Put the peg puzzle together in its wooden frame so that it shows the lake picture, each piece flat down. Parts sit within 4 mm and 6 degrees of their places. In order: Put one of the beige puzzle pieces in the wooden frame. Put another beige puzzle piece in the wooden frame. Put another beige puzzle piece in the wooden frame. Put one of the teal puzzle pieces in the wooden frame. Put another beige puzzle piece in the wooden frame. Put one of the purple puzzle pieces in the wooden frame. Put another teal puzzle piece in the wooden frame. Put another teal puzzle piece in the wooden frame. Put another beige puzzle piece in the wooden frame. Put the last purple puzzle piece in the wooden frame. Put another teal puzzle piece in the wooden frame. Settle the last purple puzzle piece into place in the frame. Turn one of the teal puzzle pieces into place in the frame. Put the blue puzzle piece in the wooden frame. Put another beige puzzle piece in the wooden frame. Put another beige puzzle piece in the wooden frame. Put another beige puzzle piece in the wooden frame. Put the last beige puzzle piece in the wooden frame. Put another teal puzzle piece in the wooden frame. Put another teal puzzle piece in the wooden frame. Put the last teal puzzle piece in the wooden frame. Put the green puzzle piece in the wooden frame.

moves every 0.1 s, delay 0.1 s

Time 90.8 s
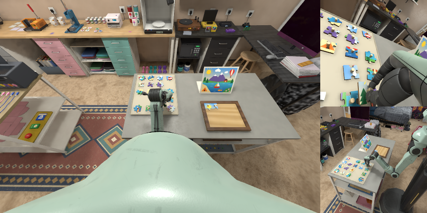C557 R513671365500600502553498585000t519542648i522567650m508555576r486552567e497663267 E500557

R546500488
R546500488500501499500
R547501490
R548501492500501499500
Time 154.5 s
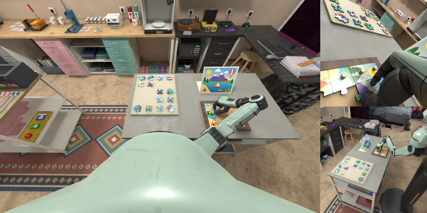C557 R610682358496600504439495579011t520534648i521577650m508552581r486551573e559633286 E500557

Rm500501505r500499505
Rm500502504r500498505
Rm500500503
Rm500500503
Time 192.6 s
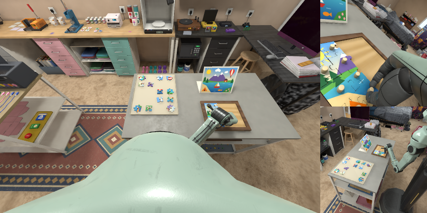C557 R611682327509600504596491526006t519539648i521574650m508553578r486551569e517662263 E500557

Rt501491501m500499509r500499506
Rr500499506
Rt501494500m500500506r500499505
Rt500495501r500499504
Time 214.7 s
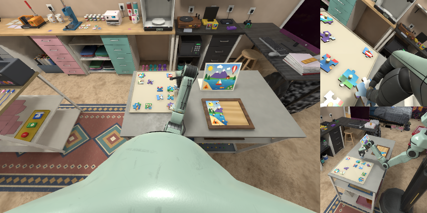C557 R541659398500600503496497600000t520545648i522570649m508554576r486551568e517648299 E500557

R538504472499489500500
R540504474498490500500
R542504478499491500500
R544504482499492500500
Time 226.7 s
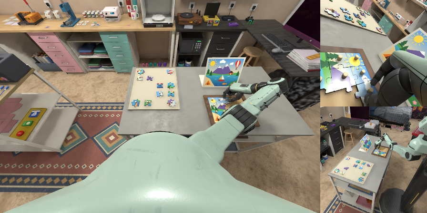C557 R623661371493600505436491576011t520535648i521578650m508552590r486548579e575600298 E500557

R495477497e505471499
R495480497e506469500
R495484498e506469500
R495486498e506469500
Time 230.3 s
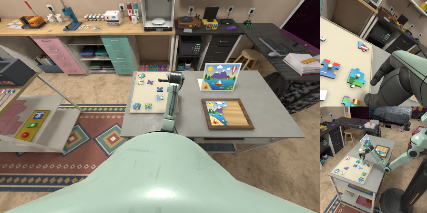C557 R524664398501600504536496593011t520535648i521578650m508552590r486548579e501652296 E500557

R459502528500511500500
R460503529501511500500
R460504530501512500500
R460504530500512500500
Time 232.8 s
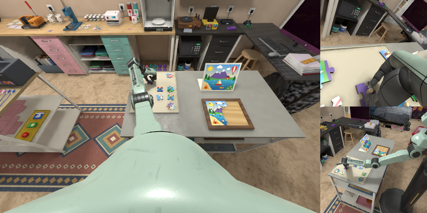C557 R479677431502600502586497552011t520535648i521578650m508552590r486548579e472616329 E500557

R500503502
R500504502t500499501
Rt500500501
hold
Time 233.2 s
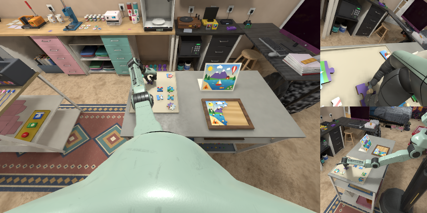C557 R479677431502600502586497552012t519534649i521577650m508552590r486548579e472615330 E500557

R499504501
hold
Rt501500500
Rt501504500i500499501
R499503500t501507499i500496500
R498502500499500500500i501495500
R497502500t500506500i500494500
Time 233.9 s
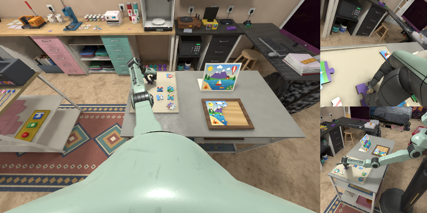C557 R479677431502600502586498552006t519538649i521575650m508552590r486548579e473615330 E500557

R497501499t500499500i501495500
R497502499i501494500
Ri501494500
Rt500499500i500494500
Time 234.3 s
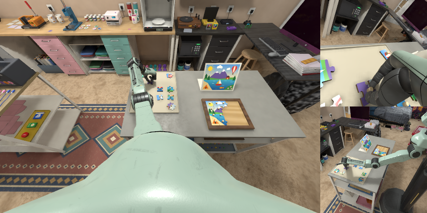C557 R478676430502600501586498552003t519539649i522569651m508552590r486548579e472616329 E500557

Ri500494500
Rt501506499i501495498m500500499
R499501501t501511497i502492496m500500496r500501497
R499498501t501515496i502489495r500500496
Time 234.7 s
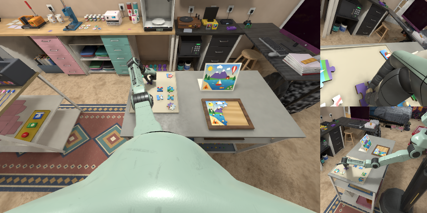C557 R478677430502600501586498552001t519538649i522565650m508552589r486548579e472616329 E500557

R499494501t501513496m500500496
R499489501i502488496m500500496r500500497
R499487500m500500496r500500497
R501488499500496500500t501508498i501491497m500500496r500501497
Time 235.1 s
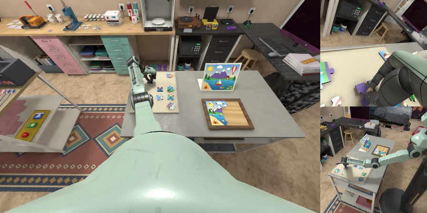C557 R478672430502600501586498552000t519541648i522566650m508552583r486549574e472616329 E500557

R504490496500491500500t501504499i500494498m500500496r500501497
R510493491500488500500t501505499r500501497
R515495486500487500500t501507498i501492497m500501497r500501497
R519496482499487500500t502510498i502491497r500501497
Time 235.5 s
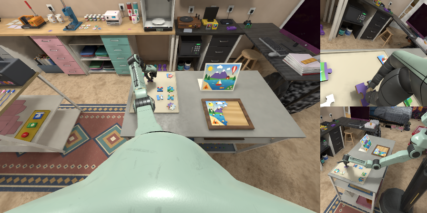C557 R482668428502600502577498563000t519540648i522566650m508552579r486550570e477627322 E500557

R524497478499487500500t502511497i502490496m500501498r500501498
R528498475500487500500t502512497i502489496m500501498r500501498
R532498472500488500500t502512496i502488495r500501499
R535498470499488500500i502488496
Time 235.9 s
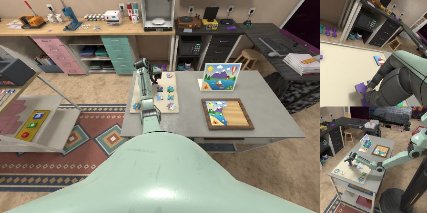C557 R493666418501600502563498577000t519540648i522565650m508554576r486551568e486640311 E500557

R536499469499488500500
R537500469499488500500
R538500469499489500500
R538499469499489500500
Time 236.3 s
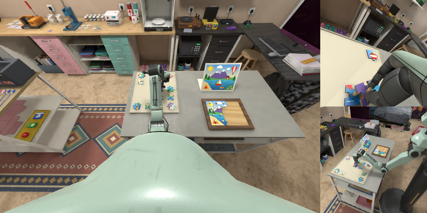C557 R510665405501600502548498588000t520541648i523565650m508554576r486552567e496650300 E500557

R538500470499489500500
R538500470499490500500
R539500471499490500500
R540500472499489500500
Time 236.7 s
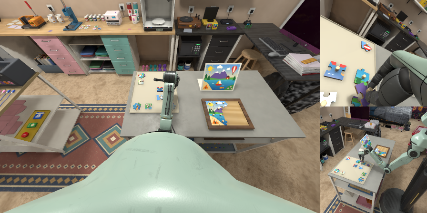C557 R527664392501600502533498594000t520541648i523565650m508554576r486552567e505654291 E500557

R540500473499489500500
R541501474499488500500
R541501476499487500500
R542501478500487500500
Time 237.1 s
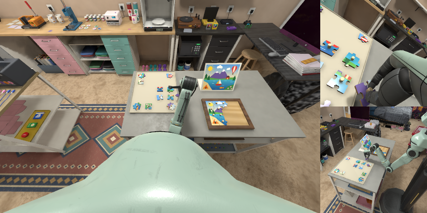C557 R545663380500600502515498599000t520541648i523565650m508554576r486552567e515656285 E500557

R544501481500487500500
R545501482499487500500
R546501483499488500500
R546501485499489500500
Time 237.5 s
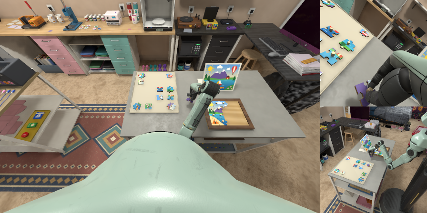C557 R565663372500600502494498600000t520541648i523565650m508554576r486552567e527653284 E500557

R546501486499489500500
R546501486500489500500
R546501487500490500500
R546501487500490500500
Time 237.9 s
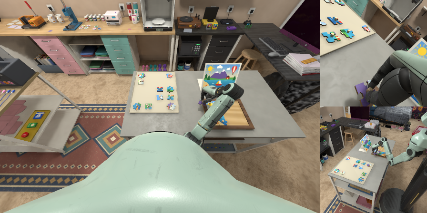C557 R585664366499600502477498597000t520541648i523565650m508554576r486552567e541646285 E500557

R547501488500489499500
R547502488500488499500
R543502489499488499500
R538503491499489499500
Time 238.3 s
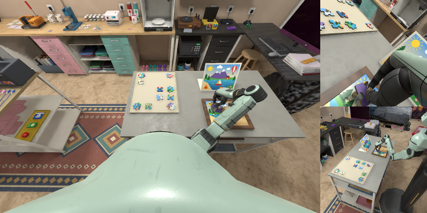C557 R606664361499600501460498592000t520541648i523565650m508554576r486552567e556634287 E500557

R533503493500489499500
R527503494500488499500
R519503495500489499500
R510503496500491500500
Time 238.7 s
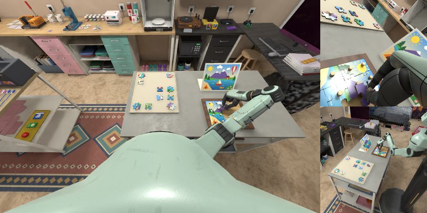C557 R620666358499600500444499583000t520541648i523565650m508554576r486552567e568621289 E500557

R503503498500493500500
R499506499500496499500
R498509499t503508498i501492497
R498508499t503505499i500495498
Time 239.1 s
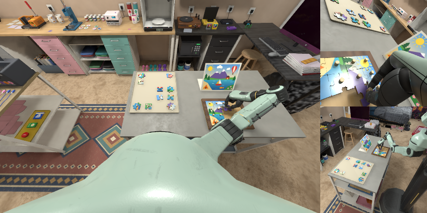C557 R622668358499600500437499578000t520541648i523565650m508554576r486552567e570618290 E500557

R498506499m500500501r500500501
R497506499t501505499m500499502r500499502
R497504500
R498502500
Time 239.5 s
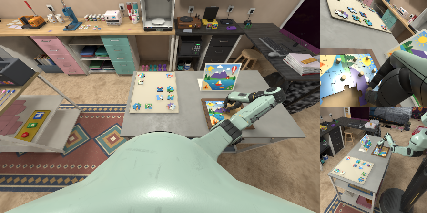C557 R622671358499600500437499578001t522540648i522566650m508553577r486551569e569619290 E500557

hold
hold
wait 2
R497499499
R497498498
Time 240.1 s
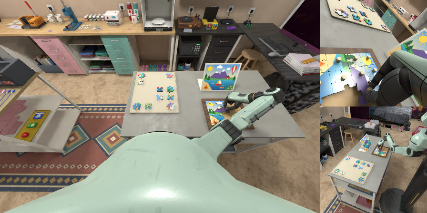C557 R622671358499600500437499578001t521540649i522566650m508553578r486551569e569619290 E500557

Rt499506499m500500501r500500501
hold
hold
hold
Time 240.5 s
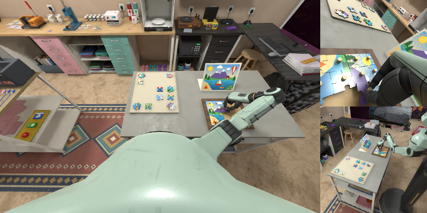C557 R622671357499600500437499578000t520540649i522566650m508553579r486551570e569619290 E500557

R498500500500499500500
R498500500500498500500
R497501501500498500500
R497501501500497500500
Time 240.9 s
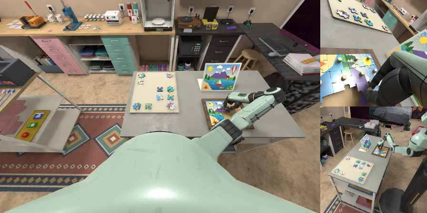C557 R622671358499600500436499577000t520540649i522566650m508553579r486551570e570618290 E500557

R498501501500495501500
R499501501499494501500
R498501501499494501500
R497500501499495500500t500507498i501493498
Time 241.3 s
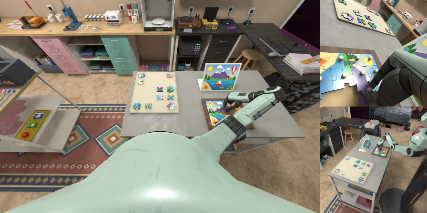C557 R622672359497600499429498571000t520540649i522566650m508553579r486551570e573611293 E500557

R496500500500496500500t500505498i501495498m500500499r500500499
R495500498500497500500t499505498
R495499498500498500500
Rm500500501
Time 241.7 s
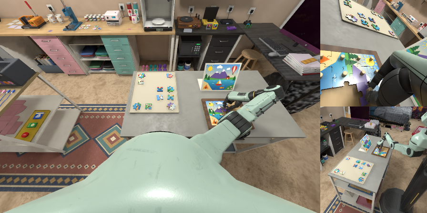C557 R622672359497600499426498567000t519540648i522566650m508553578r486551569e574607295 E500557

R495500498500499500500
hold
R496499498
R496499498500500500500
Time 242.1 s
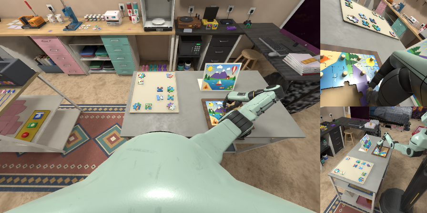C557 R622672359496600499425498566000t519540648i522566650m508553579r486551569e574606295 E500557

hold
hold
R495499497500501500500
hold
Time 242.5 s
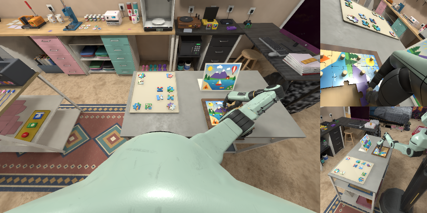C557 R622672359496600498426498567000t519540648i522566650m508553579r486551569e575605295 E500557

R495500498500502500500
R495500498500503501500
R495500498500503501500
R496499498500503500500
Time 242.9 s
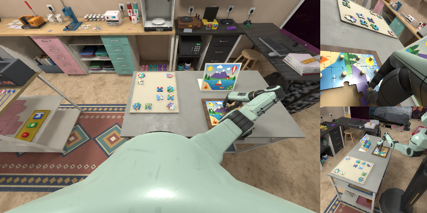C557 R622672359495600498428497569000t519540648i522566650m508553579r486551569e575606294 E500557

R495499497500503500500
hold
R495500498500501500500t501505499r500500501
hold
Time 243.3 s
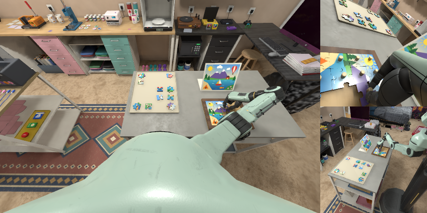C557 R622672359495600498430497572000t519540648i522566650m508553579r486551569e574608294 E500557

hold
hold
hold
R496500498
hold
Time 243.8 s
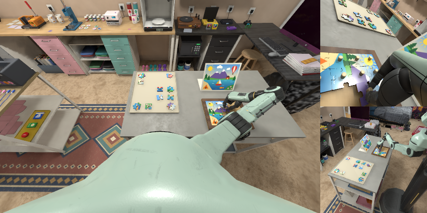C557 R622673359495600498430497572000t519540648i522566650m508553579r486551570e574608294 E500557

R496501498
hold
R495501498
R495501497
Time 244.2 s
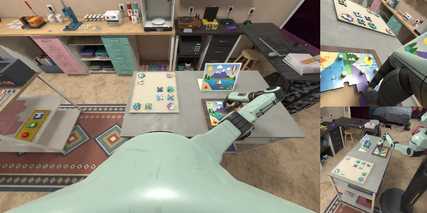C557 R622673359495600498430497572000t519540648i522566650m508553579r486551570e574608294 E500557

R495501497
R495501498
hold
R495500498
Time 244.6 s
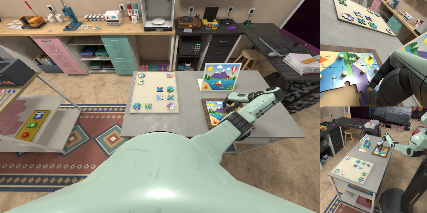C557 R622674359495600498430497572000t519540648i522566650m508553579r486551570e574608294 E500557

R495501498
hold
R496500498
R496500498
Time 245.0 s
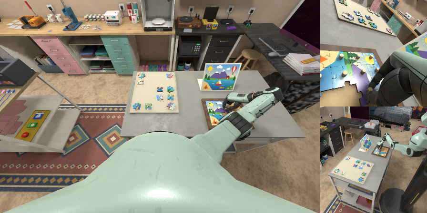C557 R622675359495600498430497572000t519540648i522566650m508553579r486551570e574608294 E500557

R495500497
R494500497500500500500
hold
R495500498
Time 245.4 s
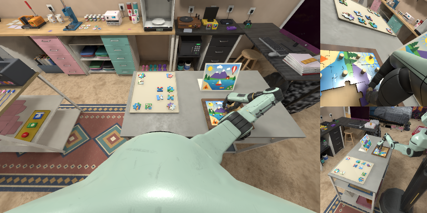C557 R622675359494600498430497572000t519540648i522566650m508553579r486551570e574608294 E500557

hold
Rt502507498i501494498m500500499
Rt500503499i500497499
Rt499500500i499500500m500500501
Rt500499500i500501500m500500501
Rt500499500i500501500
Rt500499500i500501500
Rt500498500i500502500
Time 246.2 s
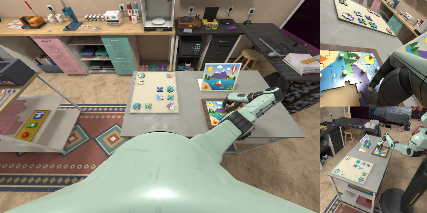C557 R622675359494600498430497572002t519539648i522567650m508553579r486551570e574607294 E500557

Rt500494500i499506500
Rt500491500i498512500m500499504r500499505
Rt500491501i498513500m500498505r500499506
Rt500493501i498511500m500500503r500499506
Ri499507500m500500503r500499505
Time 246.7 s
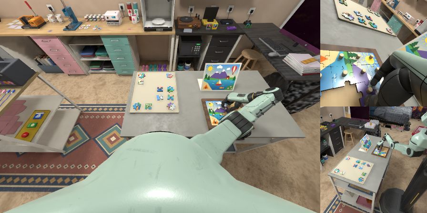C557 R622675359494600498430497572016t519531649i520581650m508552584r486549576e574607294 E500557

Rt500502500i499502500m500501506r500499504
Rt501509499i501494499m500500504r500499501
Rt501514497i502488498m500500499r500500497
Rt501515497i502487498m500500496
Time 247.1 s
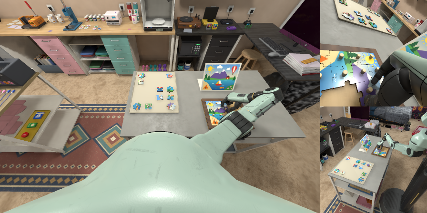C557 R622675359494600498430498572008t520538648i521577649m508552587r486548578e574607294 E500557

Rm500500496r500500496
R495497498i500495499m500500496r500500497
R495493498t500504499m500500496r500500497
R495489498t500502500i500499500m500500496r500501497
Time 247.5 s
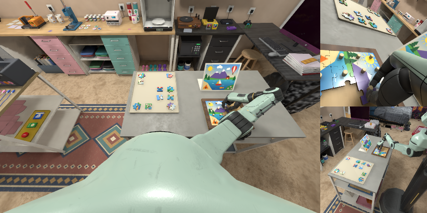C557 R622674359494600498430497572000t520544647i522571648m508552582r486549574e574607294 E500557

R495487498t500500501i500501501m500500496r500501497
R493487500500501500500t500499501i500502501m500501497r500501497
R488488502500502500500t500498501m500501500r500501499
R485490504500503499500t499494501i499502501m500500503r500500501
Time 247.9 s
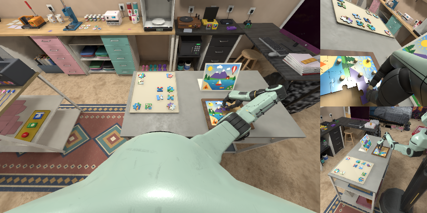C557 R621668360495600499431497573001t520543648i522573649m509553578r486550570e572611293 E500557

R480493506500504499500t499493501i499504501m499499511r500499510
R472495507500504500500t500493501i499504501r500498508
R467497508500503500500r500499507
R462499511500503500500t500498500r500500502
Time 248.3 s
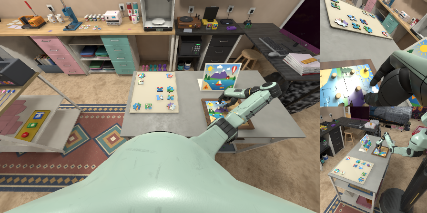C557 R610665363496600499435498576010t520535649i521577650m508552588r486548579e564623293 E500557

R457500513500504500500m500501501
R453500514500504501500
R452500515500503501500m500500501
R452501515500503500500
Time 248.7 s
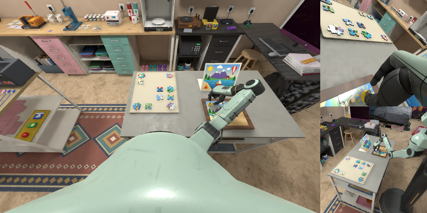C557 R591665369496600500440498580011t519535649i521577650m508553589r486548580e551635293 E500557

R452500515500503500500
R453500515500503501500
R454500516500503501500
R454500517500503500500
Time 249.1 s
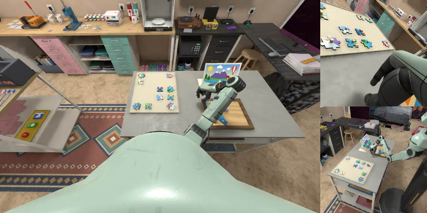C557 R571664375496600500444498583011t519535649i521577650m508552590r486548580e539642294 E500557

R454499517501503500500
R454498518501503500500
R455496520500504500500
R456495521500504500500
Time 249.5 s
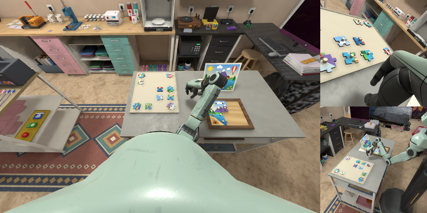C557 R551663383497600500449498586011t519535649i521577650m508552590r486548580e529646296 E500557

R457495522500504500500
R457494523500505500500
R457493524501505500500
R458493524501504500500
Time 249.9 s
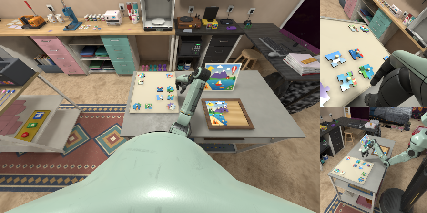C557 R533660393497600500455499589011t519535649i521577650m508552590r486548580e520646300 E500557

R458492525501504500500
R458491526501504500500
R459491527501504500500
R460491527500504500500
